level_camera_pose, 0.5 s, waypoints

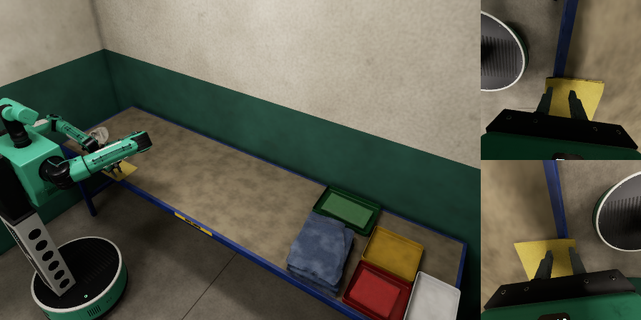R -794 1418 1616, 12 98 17, -55 21 -81, 33. L -903 1417 1692, 12 98 18, 55 -22 81, 33. Base. Camera 1470, 0 63 78, 100 0 0
R302855654512598517445521419033 L274854673512598518555478581033 B500500500

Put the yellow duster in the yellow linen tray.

R298854648529586542451551429044 L270854667529586542548449571044
